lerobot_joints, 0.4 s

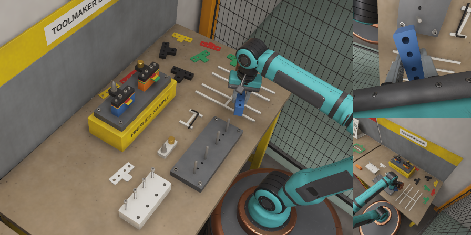R joints 16 -33 121 0 92 59, 309 -71 156, 0 0 -100, 96 27 0, 31. Camera 147 1043 1292, 22 -62 -76, -91 -41 7
{"j1.pos": 15.7, "j2.pos": -33.3, "j3.pos": 121.0, "j4.pos": -0.2, "j5.pos": 92.2, "j6.pos": 58.5, "grip.pos": 29}

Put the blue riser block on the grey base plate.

{"j1.pos": -3.6, "j2.pos": -32.7, "j3.pos": 120.5, "j4.pos": 0.1, "j5.pos": 92.0, "j6.pos": 86.3, "grip.pos": 0}
